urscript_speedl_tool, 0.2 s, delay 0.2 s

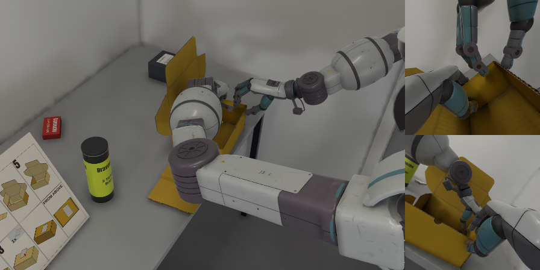R 181 899 1217, -47 86 21, -79 -52 34, 29, tips 21 33 153, 30 82 155, 6 83 155. L 87 960 1277, -4 96 27, -38 24 -89, 6, tips 22 -47 151, 30 -72 153, 6 -74 153. Base. Camera 1810, 3 65 76, 100 -4 0

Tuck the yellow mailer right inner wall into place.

speedl(in_tool([0.000, 0.000, 0.000, 0.00, 0.00, 0.00]), a=5) # right
rq_move(194) # right
set_thumb([0.000, 0.000, 0.000]) # right
set_index([0.000, 0.000, 0.000]) # right
set_middle([0.000, 0.000, 0.000]) # right
speedl(in_tool([0.009, 0.002, -0.007, 0.00, 0.00, 0.00]), a=5) # left
rq_move(255) # left
set_thumb([0.000, 0.000, 0.000]) # left
set_index([0.000, 0.000, 0.000]) # left
set_middle([0.000, 0.000, 0.000]) # left
set_base([0.000, 0.000, 0.00])
